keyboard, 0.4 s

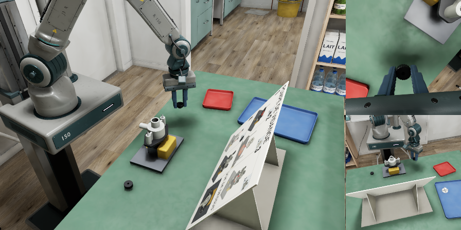R 2 573 864, 0 100 0, -98 0 -19, 26. Camera 674, -3 59 81, 100 4 0

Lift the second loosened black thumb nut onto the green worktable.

> a1 f35 w2 e15 x25
